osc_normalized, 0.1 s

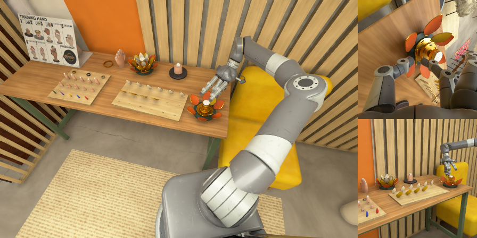R 588 -166 90, -31 45 -84, -49 68 54, 15, tips 0 -20 176, 30 117 163, 0 18 178, -30 115 165. Base. Head -10 56. Camera 10 144 772, 55 -10 -83, -17 -98 0

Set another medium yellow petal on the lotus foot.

[0.022, -0.021, 0.067, -0.013, 0.003, -0.029, 0.80, 0.000, 0.000, 0.000, 0.000, 0.004, -0.006, 0.000, 0.000, 0.000, 0.000, 0.009, -0.007, 0.000, 0.000, 0.000, 0.000, 0.000]
